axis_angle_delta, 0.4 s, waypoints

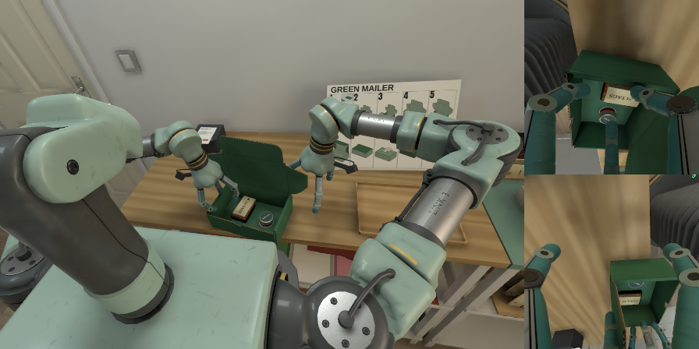R 474 -156 931, 0 17 -99, -71 69 12, 140, tips 0 -79 147, 68 39 147, -67 37 147. L 438 109 894, 3 -23 -97, 87 49 -9, 60, tips 0 36 147, 35 -19 147, -33 -19 147. Base. Camera -69 -185 1506, 70 21 -69, 19 -98 -11

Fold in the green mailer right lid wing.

right position: -0.6 5.8 0.6; rotation: 0.00 0.18 -0.98 28.1; gripper: 14.1; thumb: 0.0 -0.1 0.0; index: 0.0 0.0 0.0; middle: -0.2 0.7 -0.1
left position: -0.3 0.0 -1.1; rotation: -0.08 0.99 0.14 1.9; gripper: 6.7; thumb: 0.0 1.2 0.2; index: -0.2 0.0 -0.1; middle: 0.0 0.0 0.0
base: 0.0 0.0 0.0
